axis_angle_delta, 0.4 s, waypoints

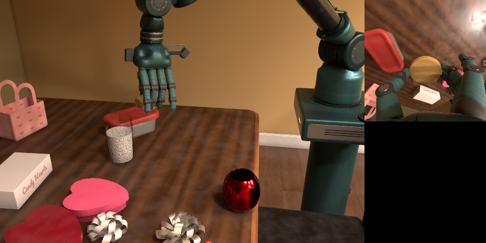R 588 424 174, 8 6 -100, -61 79 0, 66, tips 0 -43 144, 35 77 145, 12 41 146, -12 41 146, -35 78 145. Camera 316 1294 508, 19 -89 -41, -98 -20 -2

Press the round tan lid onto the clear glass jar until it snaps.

position: 6.7 3.7 0.0; rotation: 0.23 -0.19 -0.96 1.6; gripper: 5.1; thumb: 0.0 3.5 -0.9; index: 0.0 0.1 0.0; middle: 0.0 -2.9 -0.6; ring: 0.0 -3.1 -0.6; little: 0.0 0.1 0.0
